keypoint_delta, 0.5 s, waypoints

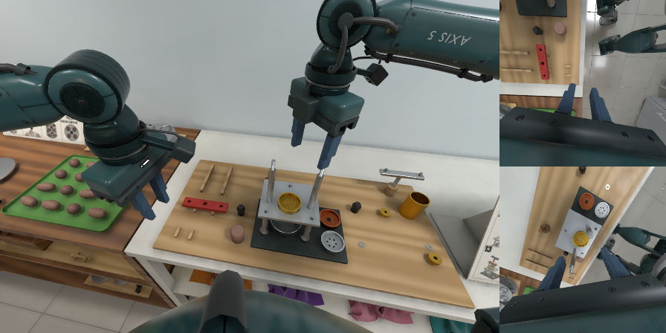R 115 245 309, 0 100 0, 49 0 -87, 66. L -166 297 221, 1 100 1, -36 1 -93, 28. Base. Camera 538, 0 68 73, 100 0 0

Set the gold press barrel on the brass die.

R502500500500500500500501500 L502499500499501499499501499 B479436460
